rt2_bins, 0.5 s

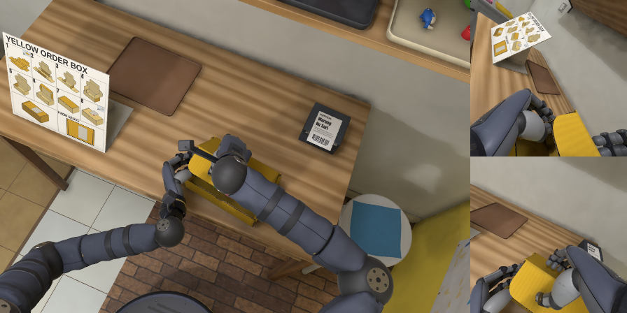R 564 26 988, -4 26 -96, 100 -5 -6, 56, tips 15 11 125, 21 82 125, 4 82 125, -13 83 122, -27 85 109. L 576 95 923, 92 -35 -20, -32 -93 15, 0, tips 16 -37 125, 21 -51 125, 5 -53 125, -13 -54 122, -26 -49 109. Base. Camera 230 -85 1812, 40 8 -91, 36 -93 8

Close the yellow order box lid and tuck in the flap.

0 128 128 128 128 128 128 108 128 128 128 128 128 128 128 128 128 128 128 128 128 128 128 128 128 131 127 127 128 242 127 143 132 128 123 129 128 123 130 127 122 129 130 126 128 128 128 128
